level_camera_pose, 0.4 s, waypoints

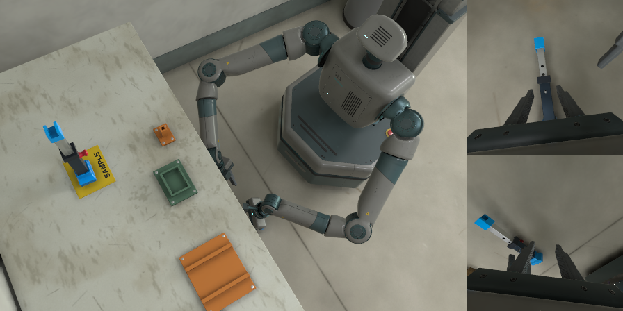R 83 1784 601, 34 92 -21, 53 0 85, 55. L 128 1841 460, -44 89 -8, -18 0 98, 60. Base. Camera 1914, 5 92 39, 100 -6 0
R521946400534592479553500585055 L532960365456589492482500598060 B500500500

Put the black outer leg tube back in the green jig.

L532971366456590492482500598060
